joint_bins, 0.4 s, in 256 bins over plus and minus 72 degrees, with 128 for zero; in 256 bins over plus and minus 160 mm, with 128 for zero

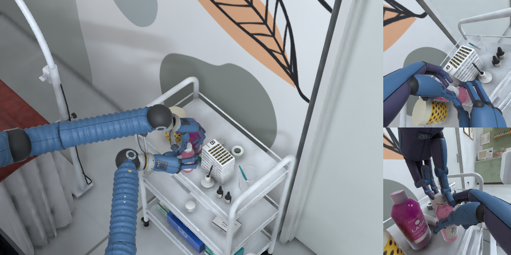R joints 35 -1 -49 67 -46 -80 148, 886 31 795, 85 5 -53, 15 -98 16, 49, tips 15 13 146, 25 76 144, 6 77 144, -9 36 58. L joints 49 15 -49 75 28 -68 27, 884 18 857, 0 -1 -100, -96 27 0, 47, tips 15 -10 144, 24 -72 142, 6 -72 142, -9 -31 70. Torso joints 480. Camera -32 -867 2623, 44 42 -79, 70 -72 1

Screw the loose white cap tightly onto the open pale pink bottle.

128 128 128 128 128 128 128 75 128 128 128 128 128 128 128 128 128 128 128 128 128 128 128 129 128 128 128 96 128 126 128 128 130 128 129 130 128 128 128 128 128
